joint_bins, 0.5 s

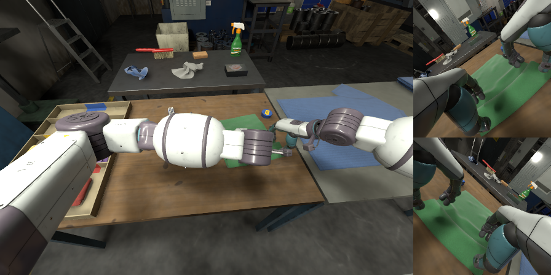R joints 55 83 -50 127 50 -42 33, 578 -349 873, 5 0 -100, 93 36 5, 44, tips 22 26 153, 30 90 154, 6 90 155. L joints 94 13 -93 118 29 -101 98, 548 -178 872, 5 0 -100, -100 4 -5, 44, tips 21 -26 153, 30 -90 155, 6 -90 154. Torso joints 454. Base. Head -6 50. Camera 205 -8 1406, 63 -6 -77, -10 -100 0

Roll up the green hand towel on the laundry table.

119 134 127 132 100 144 149 94 128 128 128 128 128 128 128 128 128 127 125 121 130 114 123 132 94 128 128 128 128 128 128 128 128 128 128 128 128 128 128 128
